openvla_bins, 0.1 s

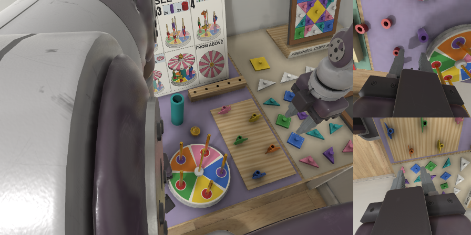R 285 7 577, 0 52 85, -32 -81 49, 38. L -61 170 628, 1 52 86, 95 -27 16, 36. Base. Camera 1469, 0 -52 -86

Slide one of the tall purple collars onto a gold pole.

128 128 128 128 128 128 103 129 126 129 128 128 128 125 128 128 128
